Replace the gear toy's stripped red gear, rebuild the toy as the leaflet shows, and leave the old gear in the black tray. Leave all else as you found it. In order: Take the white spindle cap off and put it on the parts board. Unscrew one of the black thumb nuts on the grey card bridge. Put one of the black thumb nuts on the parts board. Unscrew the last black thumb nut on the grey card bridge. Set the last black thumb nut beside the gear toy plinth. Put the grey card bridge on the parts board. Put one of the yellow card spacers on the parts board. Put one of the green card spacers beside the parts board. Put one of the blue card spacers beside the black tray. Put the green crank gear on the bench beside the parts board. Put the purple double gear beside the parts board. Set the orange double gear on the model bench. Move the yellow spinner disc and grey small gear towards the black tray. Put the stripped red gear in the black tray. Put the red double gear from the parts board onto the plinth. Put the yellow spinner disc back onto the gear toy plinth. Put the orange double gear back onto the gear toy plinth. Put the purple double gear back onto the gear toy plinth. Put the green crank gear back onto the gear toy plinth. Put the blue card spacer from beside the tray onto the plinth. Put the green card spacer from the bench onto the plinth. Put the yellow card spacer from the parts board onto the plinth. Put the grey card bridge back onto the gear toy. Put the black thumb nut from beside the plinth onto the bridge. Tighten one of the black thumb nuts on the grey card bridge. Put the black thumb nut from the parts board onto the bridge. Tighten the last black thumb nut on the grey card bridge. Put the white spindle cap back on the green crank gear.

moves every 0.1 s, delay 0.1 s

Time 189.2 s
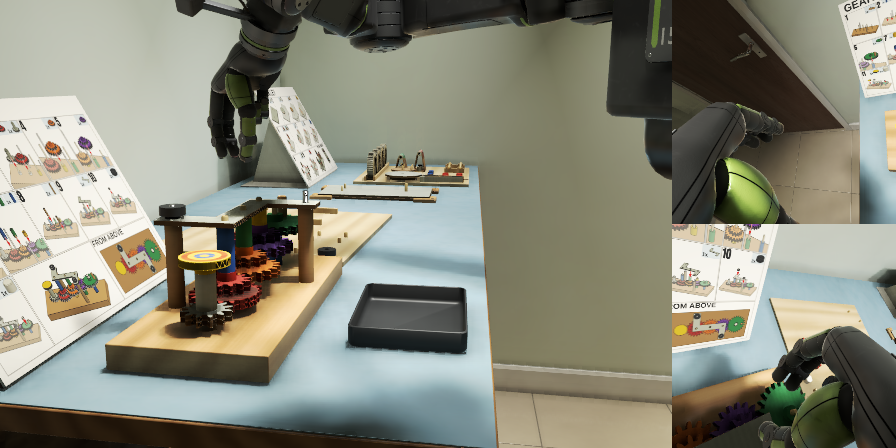C512 R466522467501600500457500590037t515521624i524573625m506573625r490540566l478539559e513474510 L508458396500600499594500535096t515512623i521394624m504394625r487393622l472396602e552443339

R479498458500529500500e473476437 Le499500502
R482500461500531501500e480483436
R484504466500532501500e487490437
R487508473500531501500e492497440
R492511483500527501500e496505452
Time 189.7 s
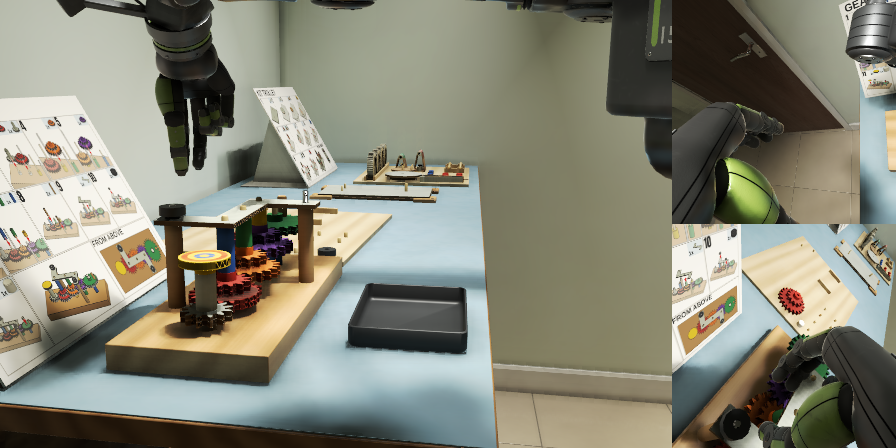C512 R456524449501600501508499600037t515521624i524573625m506573625r490540566l478539559e504466483 L507459396500600499594500535096t515512623i521394624m504394625r487393622l472396602e551443339

R496510491500520501500e500509469
R500506497500510501500e501506486
R501501500499503500500
hold
R502499500
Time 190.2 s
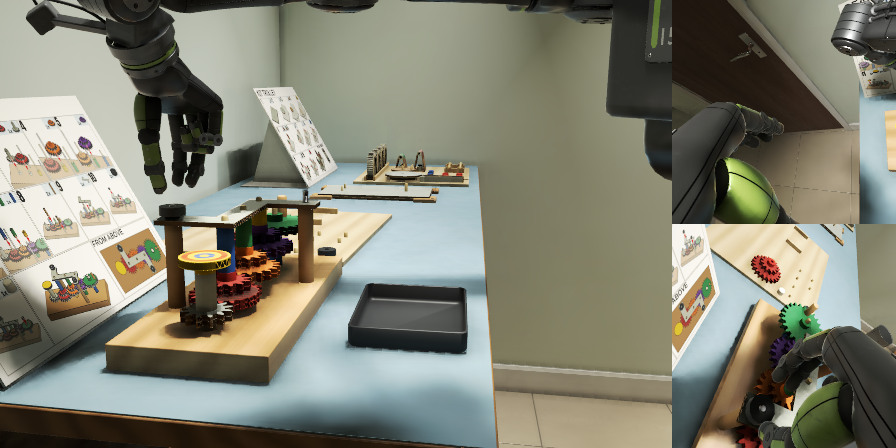C512 R454527445500600500533500595037t515521624i524573625m506573625r490540566l478539559e503468469 L508458396500600499594500535096t515512623i521394624m504394625r487393622l472396602e551443339

R502501499
R500508498e500503490
R499514497e501504487
R500515497e501506490
R501512498
